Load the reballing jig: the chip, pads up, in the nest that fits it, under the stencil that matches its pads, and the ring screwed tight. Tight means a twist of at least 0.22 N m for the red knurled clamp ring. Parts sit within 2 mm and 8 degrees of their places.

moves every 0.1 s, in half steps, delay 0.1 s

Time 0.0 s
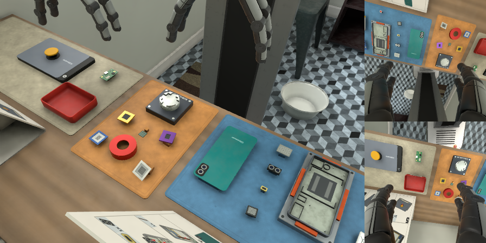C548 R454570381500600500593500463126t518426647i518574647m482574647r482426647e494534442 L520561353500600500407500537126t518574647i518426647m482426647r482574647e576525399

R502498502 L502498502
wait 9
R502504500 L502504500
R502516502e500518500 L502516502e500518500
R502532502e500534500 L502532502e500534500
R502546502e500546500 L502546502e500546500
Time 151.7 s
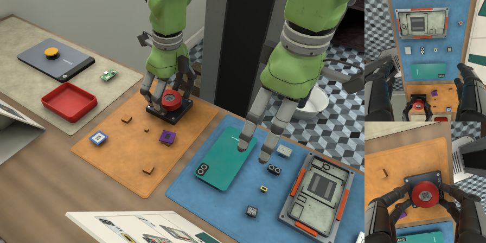C548 R499614375500600500561500579060t519462646i518538646m482538647r482462647e496570450 L544587332500600500440500420126t518574647i518426647m482426647r482574647e580551395

R500498502500388500500
R502498502500388500500
R502498502498388500500
R502500502498388500500
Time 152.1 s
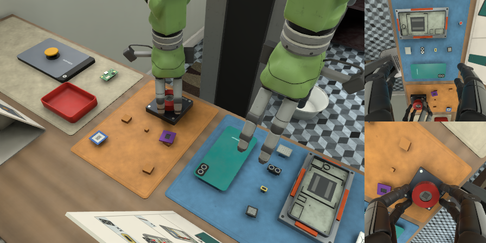C548 R499614376500600500487500599060t519462646i518538646m482538647r482462647e496567451 L544587332500600500440500420126t518574647i518426647m482426647r482574647e580551395

R500500502500388500500
R500498502500388500500
R500498502500388500500
R502500502498388500500
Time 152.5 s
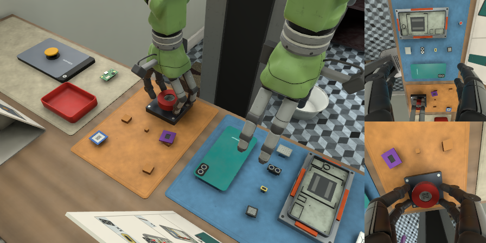C548 R498614376500600500419500559060t519462646i518538646m482538647r482462647e496564451 L544587332500600500440500420126t518574647i518426647m482426647r482574647e580551395

R500500502498388500500
R500500502500388500500
R500498502500388500500
R502498502498394500500
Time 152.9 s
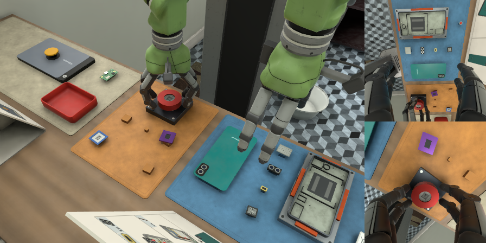C548 R498614376500600500401500484060t519462646i518538646m482538647r482462647e496561452 L544587332500600500440500420126t518574647i518426647m482426647r482574647e580551395

R502498502498432500500
R500500502500474500500
R502500502500496500500
hold
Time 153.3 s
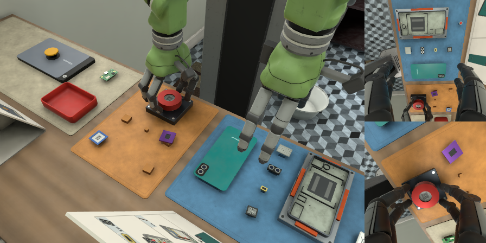C548 R498614376500600500416500446060t519462646i518538646m482538647r482462647e496559452 L544587332500600500440500420126t518574647i518426647m482426647r482574647e580551395

hold
R500498502t500503501i500498501m500497500r500503500
Rt500508501i500492501m500491500r500508500
Rt500505500i500496500m500496499r500504500
Rt500504499i500493499m500493499r500507499
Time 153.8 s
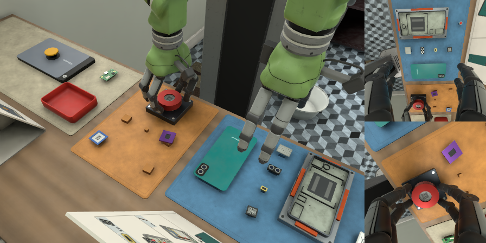C548 R498614376500600500416500446051t519467647i518534647m482534647r482466647e496559452 L544587332500600500440500420126t518574647i518426647m482426647r482574647e580551395

Rt500502500i500498500m500498500r500502500
Rt500505500i500495500m500495500r500505500
Rm500501500
Rt500501500i500499500m500499500r500501500
Rt500504499i500493499m500492499r500506499
Rt500509498i500487497m500485497r500513497
Rt500512496i500482495m500481495r500517495
hold
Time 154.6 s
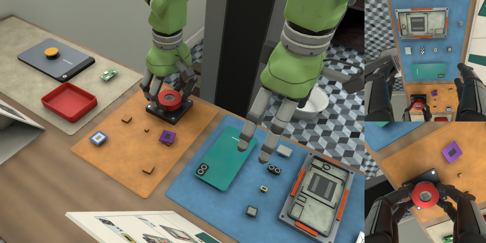C548 R498614376500600500416500446042t519471647i518529647m482530647r482471646e496559452 L544587332500600500440500420126t518574647i518426647m482426647r482574647e580551395

Ri500485496
Rt499511497i500485496
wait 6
R500500502500506500500
R500500502500516500500
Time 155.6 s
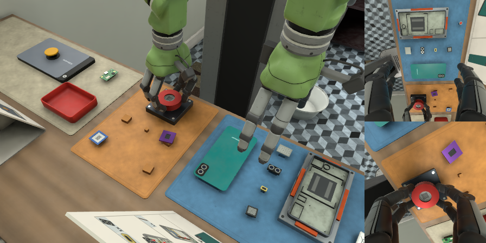C548 R498614376500600500416500446041t519472646i518528646m482529646r482472646e496559452 L544587332500600500440500420126t518574647i518426647m482426647r482574647e580551395

R502502502500524500500
R502502502500526500500
R500502502500526500500
R500504502500528500500
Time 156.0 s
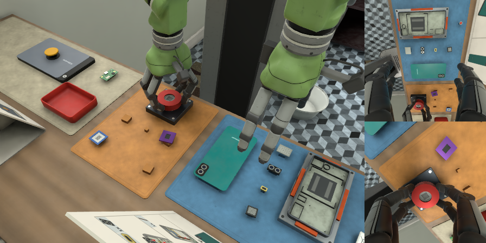C548 R498614376500600500408500461041t519472646i518528646m482529646r482472646e496559452 L544587332500600500440500420126t518574647i518426647m482426647r482574647e580551395

R502502502500528500500
R502502502500526500500
R500502502500526500500
R500502502500528500500
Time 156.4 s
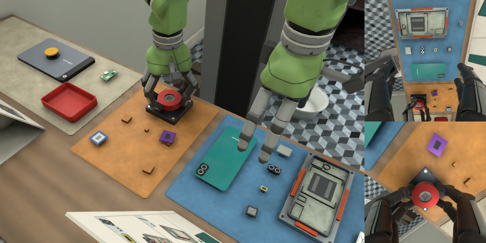C548 R498614376500600500402500479041t519472646i518528646m482529646r482472646e496560452 L544587332500600500440500420126t518574647i518426647m482426647r482574647e580551395

R502502502500528500500
R502500502500526500500
R500502502500526500500
R500502502500528500500
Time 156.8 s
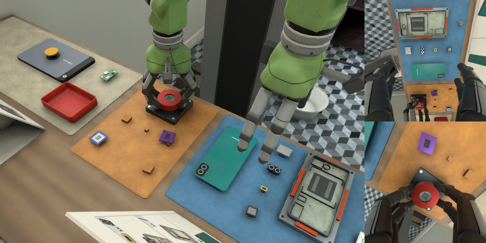C548 R498614376500600500400500496041t519472646i518528646m482529646r482472646e496561452 L544587332500600500440500420126t518574647i518426647m482426647r482574647e580551395

R502500502500528500500
R502502502500526500500
R502502502500526500500
R502500502500528500500
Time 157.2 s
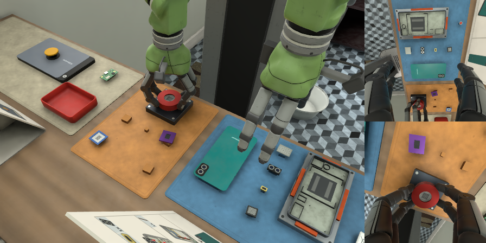C548 R498615376500600500401500517041t518472646i518528646m482529646r482472646e496562452 L544587332500600500440500420126t518574647i518426647m482426647r482574647e580551395

R502500502500528500500
R502502502500528498500
R502502502500526498500
R502500502500526500500
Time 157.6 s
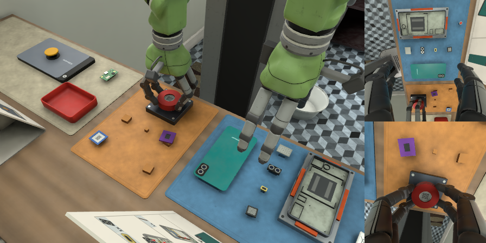C548 R498615376500600500406500534041t518472646i518528646m482529646r482472646e496563452 L544587332500600500440500420126t518574647i518426647m482426647r482574647e580551395

R502500502500526500500
R502502502500528500500
R502502502500528500500
R502500502500526500500
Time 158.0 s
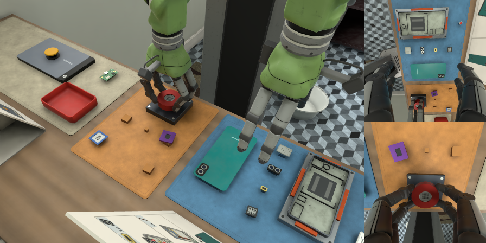C548 R498615376500600500415500553041t518472646i518528646m482529646r482472646e496564452 L544587332500600500440500420126t518574647i518426647m482426647r482574647e580551395

R502500502500528500500
R502502502500528500500
R502498502500492500500
hold
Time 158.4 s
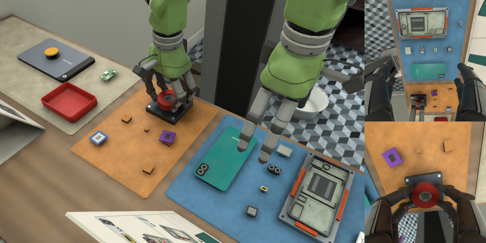C548 R498615376500600500424500565040t518472646i518528646m482529646r482472646e496564452 L544587332500600500440500420126t518574647i518426647m482426647r482574647e580551395

hold
hold
hold
R502498502500502500500
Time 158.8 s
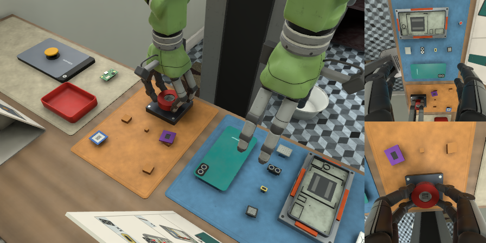C548 R498615376500600500420500560040t519472646i518528646m482529646r482472646e496564452 L544587332500600500440500420126t518574647i518426647m482426647r482574647e580551395

R502500500500504500500
R502498500500504500500
hold
R502498500500502500500
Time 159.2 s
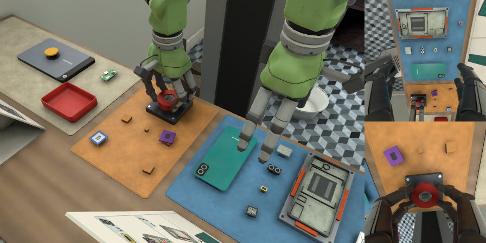C548 R498615376500600500421500561040t519472646i518528646m482529646r482472646e496564451 L544587332500600500440500420126t518574647i518426647m482426647r482574647e580551395

hold
hold
R502498502498502500500
hold
R502498502500504500500
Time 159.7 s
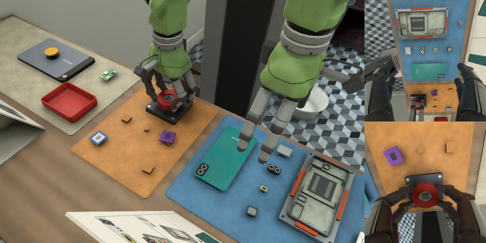C548 R498615376500600500421500562040t519472646i518528646m482529646r482472646e496564452 L544587332500600500440500420126t518574647i518426647m482426647r482574647e580551395

hold
R502498502500504500500
hold
hold
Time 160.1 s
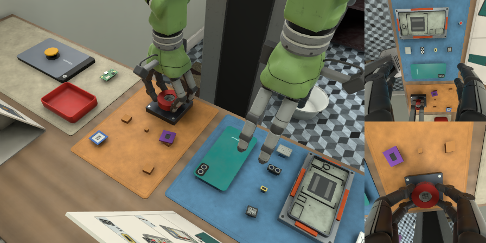C548 R498615376500600500422500563040t519472646i518528646m482529646r482472646e496564452 L544587332500600500440500420126t518574647i518426647m482426647r482574647e580551395

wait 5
Rt500507499i500488497m500486497r500512498
Rt500503499i500495499m500495499r500505499
Rt500499500i500501500m500501500r500499500
R502500500m500501500r500499500
Rt500498500i500502500m500502500r500498500
Rt500498500i500502500m500502500r500498500
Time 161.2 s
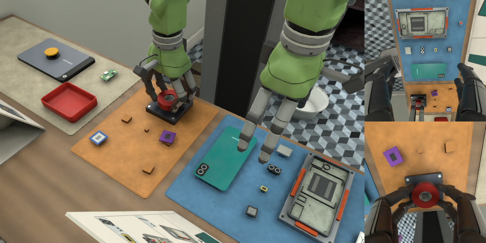C548 R498614376500600500422500563043t519471646i518530646m482531646r482470646e496564452 L544587332500600500440500420126t518574647i518426647m482426647r482574647e580551395

Rt500494500i500505500m500504500r500495500
Rt500489500i500512500m500511500r500489500
Rt499486500i500518500m500513500r500487500
R500498502i500512500m500510500
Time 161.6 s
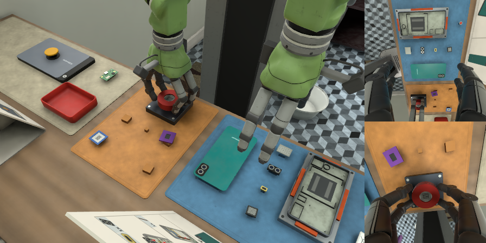C548 R498615376500600500423500563054t519465646i518535646m482536647r482465646e496564451 L544587332500600500440500420126t518574647i518426647m482426647r482574647e580551395

Ri500505500r500494500
hold
hold
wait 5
R502492502t500495500i500504500m500505500r500495500
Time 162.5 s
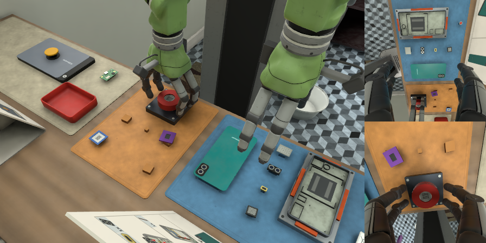C548 R498614376500600500423500564075t518455646i518546647m482545647r482455646e496564451 L544587332500600500440500420126t518574647i518426647m482426647r482574647e580551395

R502482502t500490500i500510500m500510500r500490500
R500472502t500485500i500515500m500515500r500485500
R500462502t500486501i500517500m500517500r500482500
R500452502t500482500i500518500m500518500r500482500
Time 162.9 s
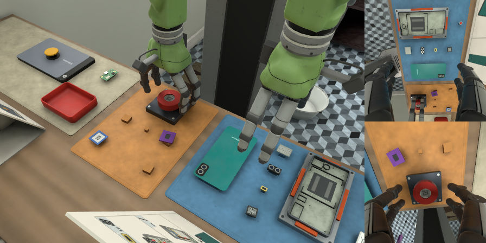C548 R498611376500600500423500564098t518443646i518557647m482557647r482444647e496563451 L544587332500600500440500420126t518574647i518426647m482426647r482574647e580551395

R497446504t500486500i500514500m500515500r500485500
R487446506t500490500
R478452511i500503500m500503500r500497500
R471452514t500499500
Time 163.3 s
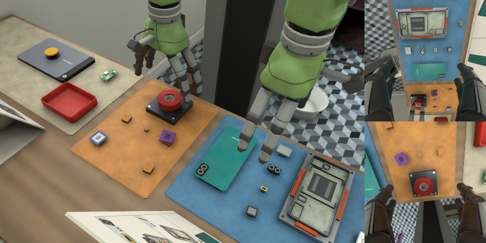C548 R497600377500600499423500563126t518426647i518574647m482574647r482426646e496558451 L544587332500600500440500420126t518574647i518426647m482426647r482574647e580551395

R467454515
R461464518
R456474521e505486509
R452482523e507496507
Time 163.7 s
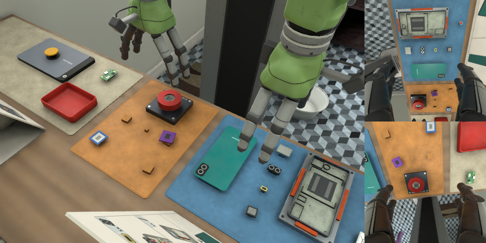C548 R489592380500600500423500563126t518426647i518574647m482574647r482426647e497552452 L544587332500600500440500420126t518574647i518426647m482426647r482574647e580551395

R448484522e507498505
R448484522e508492503
R448484522e508492501
R450484522e508494499
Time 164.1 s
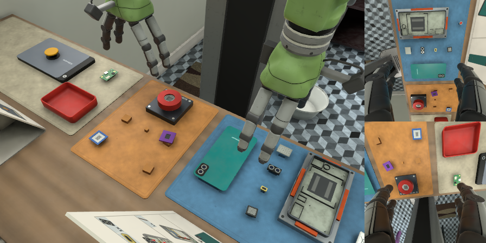C548 R479588384500600500423501563126t518426647i518574647m482574647r482426647e498551454 L544587332500600500440500420126t518574647i518426647m482426647r482574647e580551395

R450486522
R456486521
R465490519
R478492511e501500496
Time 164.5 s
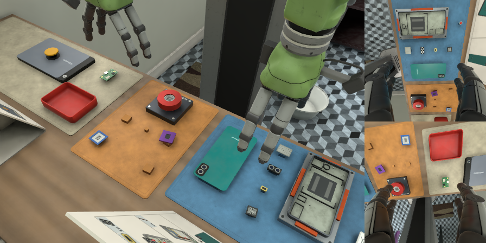C548 R469585388500600500423501564126t518426647i518574647m482574647r482426647e500549453 L544587332500600500440500420126t518574647i518426647m482426647r482574647e580551395

R489496506
hold
hold
hold
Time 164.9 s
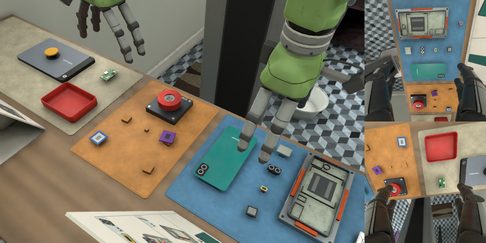C548 R466585389500600500423500564126t518426647i518574647m482574647r482426647e500549453 L544587332500600500440500420126t518574647i518426647m482426647r482574647e580551395

hold
hold
hold
hold
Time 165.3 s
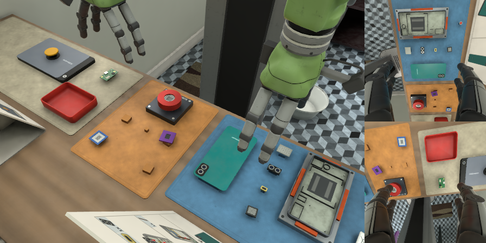C548 R467585389500600500423500564126t518426647i518574647m482574647r482426647e500549453 L544587332500600500440500420126t518574647i518426647m482426647r482574647e580551395

hold
hold
hold
hold
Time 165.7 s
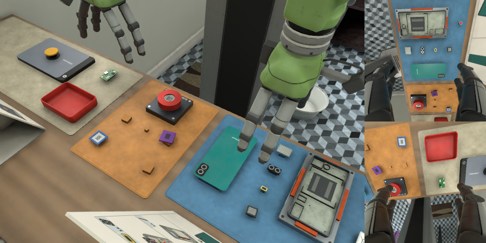C548 R467585389500600500423500564126t518426647i518574647m482574647r482426647e500549453 L544587332500600500440500420126t518574647i518426647m482426647r482574647e580551395

done
